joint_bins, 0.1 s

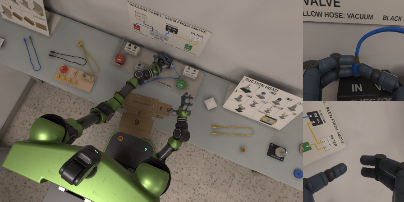R joints 20 -17 134 52 -51 -35, 532 -249 325, 84 16 52, -46 -30 84, 21, tips 0 -20 129, 12 19 130, -12 19 130. L joints -15 25 56 98 -29 -11, 800 -6 81, 100 -8 -6, -8 -100 -5, 3, tips 0 14 125, 12 -6 130, -12 -7 131. Torso joints 639. Base. Camera 173 -177 1438, 21 8 -97, 39 -92 0

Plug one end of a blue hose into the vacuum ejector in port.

128 128 128 128 128 128 44 128 128 128 128 128 128 128 128 128 128 128 129 126 128 131 0 128 128 128 128 128 128 128 128 128 128 128 128 128
